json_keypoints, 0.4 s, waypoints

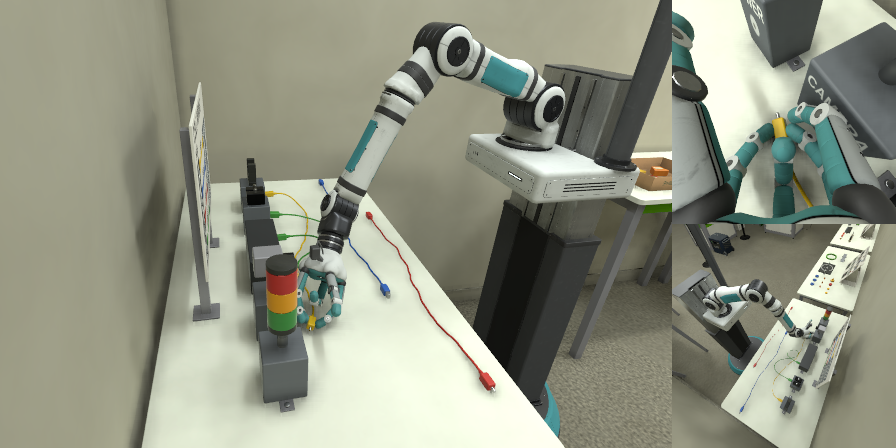R 698 284 20, 37 62 -69, 21 -78 -59, 84, tips 0 -119 127, 20 -6 147, 7 6 143, 12 -17 93, -17 -8 147. Base. Camera 838 958 597, -23 -86 -46, -97 24 5
{"arm": {"points": [653.1, 210.1, 103.1, 686.5, 324.9, 50.4, 708.7, 243.8, -10.2], "thumb": [0.0, -119.1, 127.1], "index": [19.7, -6.2, 146.6], "middle": [7.0, 6.4, 143.3], "ring": [12.1, -17.1, 93.1], "little": [-17.2, -7.8, 147.3]}, "base": [0.0, 0.0, 0.000]}

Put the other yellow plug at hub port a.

{"arm": {"points": [650.9, 209.3, 106.9, 685.6, 318.3, 49.4, 704.3, 248.5, -2.6], "thumb": [0.0, -118.1, 127.4], "index": [19.4, -6.0, 146.5], "middle": [-1.0, -0.7, 137.1], "ring": [11.8, -16.6, 93.5], "little": [-8.0, -2.0, 142.0]}, "base": [0.2, 0.1, 0.000]}
